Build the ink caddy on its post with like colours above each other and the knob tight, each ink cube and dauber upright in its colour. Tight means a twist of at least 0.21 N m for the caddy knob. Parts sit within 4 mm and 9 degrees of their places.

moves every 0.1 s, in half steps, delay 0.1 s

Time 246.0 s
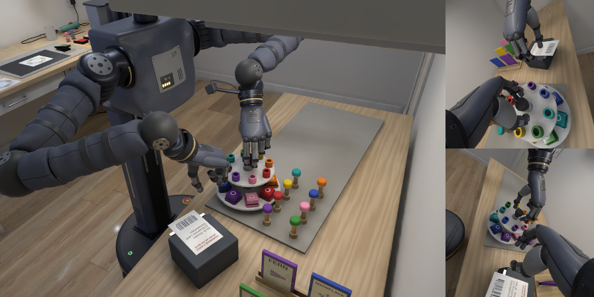C535 R485633403500600500584500554032t515523624i524570625m507571625r490540566l479539559e391605383 L511637432500600500478500598041t515481624i523425625m506425625r490460566l479461560e553578520

L500500498500408500500e466490432
L502500498500408500500e459490427
L500502500502410500500e455498428
L500502502502412500500e451508431
L500500500502416500500e453510437
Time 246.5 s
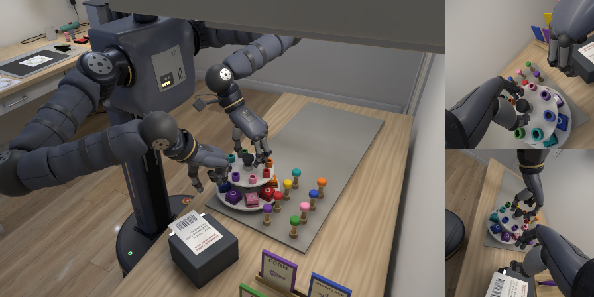C535 R485633402500600500584500554032t515523624i524570625m507571625r490540566l479539559e391605383 L511637432500600499413500550041t515481624i523425625m506425625r490460566l479461560e542577503

L498500500502424500500
L496500501502438500500
L498500500502452500500
L500500502502468500500
L500502502502482500500
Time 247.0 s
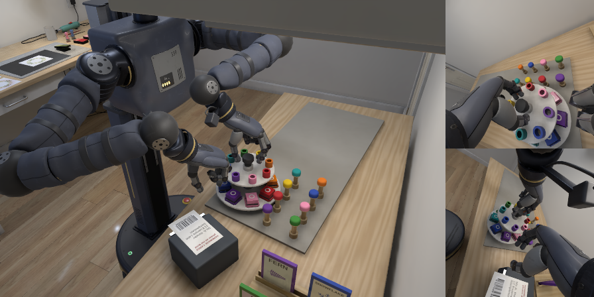C535 R485633402500600500584500554032t515523624i524570625m507571625r490540566l479539559e391605383 L511637431500600500400500494041t515481624i523425625m506425625r490460566l479461560e534581493

L500500502500492500500
L500500500
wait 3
Lt500498500i500502500m501501500
Lt500495500i500505500m501504500
Li500505500
